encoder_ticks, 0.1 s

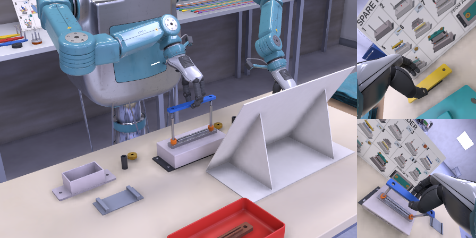R joints 81 16 -90 116 40 -98 96, 421 0 174, 0 0 -100, 100 0 0, 15, tips 15 31 124, 25 61 126, 7 61 125. L joints 83 69 -111 111 33 -42 72, 465 340 63, 0 0 -100, -100 0 0, 49, tips 15 -15 125, 24 -79 125, 6 -79 125. Torso joints 381. Base. Camera 1405 -694 713, -75 49 -44, 56 83 -3
2972,2226,1028,3368,2508,933,3143,15,15,31,124,25,61,126,7,61,125,2997,2836,780,3312,2429,1565,2869,49,15,-15,125,24,-79,125,6,-79,125,381,0,0,2048

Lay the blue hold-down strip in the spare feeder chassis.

2971,2228,1028,3370,2507,934,3143,0,17,47,119,23,51,123,6,53,122,2996,2836,780,3313,2427,1563,2872,49,15,-15,125,24,-78,125,6,-78,126,381,0,0,2048
